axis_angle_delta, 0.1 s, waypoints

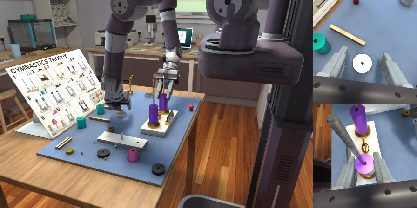R 310 -68 112, 0 71 -71, 100 -1 0, 34. L 495 -26 58, 24 -67 -71, -94 -33 0, 68. Base. Camera 41 790 471, 30 -86 -40, -94 -33 0

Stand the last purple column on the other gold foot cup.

right position: 0.0 0.0 -0.1; rotation: 0.29 -0.26 0.92 0.3; gripper: 4.8
left position: 0.0 0.0 0.0
base: 0.1 0.0 0.0
